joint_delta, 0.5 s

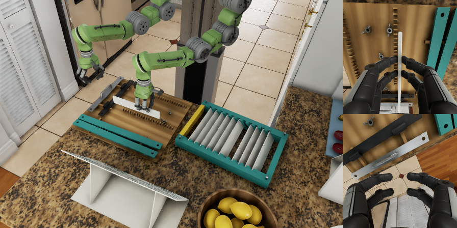R joints 20 -14 85 36 50 -135 55, 490 -349 113, 0 0 -100, 90 -43 0, 27, tips 18 -21 130, 18 22 131, -18 22 131, -18 -21 131. L joints -26 10 58 40 128 136 -25, 536 -19 107, 0 0 -100, 100 1 1, 1, tips 19 8 146, 18 -10 146, -18 -9 147, -18 8 146. Torso joints 838. Base. Camera 1348 476 1053, -63 -28 -72, -44 90 3

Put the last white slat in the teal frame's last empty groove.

R500499500500500500500499t500500500i500500500m500500500r500500500 L502497522489484519477499t500487494i500520490m500519490r500481490 B500500500
